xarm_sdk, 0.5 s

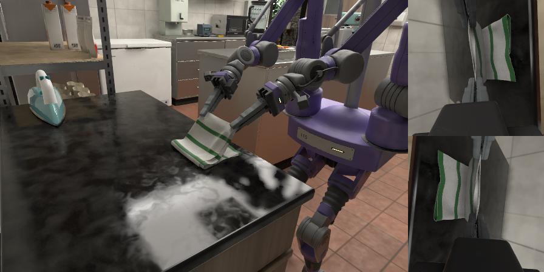R 492 -119 884, 78 28 -56, 58 2 81, 3. L 480 2 887, 79 -23 -56, -58 -1 -81, 3. Camera 918 451 1140, -55 -73 -42, -81 58 4
right.set_servo_cartesian([491.9, -118.5, 884.4, 124.6, -8.6, 103.9])
right.set_gripper_position(32)
left.set_servo_cartesian([479.8, 2.2, 887.5, -124.7, -8.5, -100.6])
left.set_gripper_position(29)

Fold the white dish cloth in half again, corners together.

right.set_servo_cartesian([477.4, -118.9, 859.5, 121.5, -7.9, 104.7])
right.set_gripper_position(42)
left.set_servo_cartesian([465.5, 0.4, 863.0, -121.7, -7.8, -100.5])
left.set_gripper_position(41)
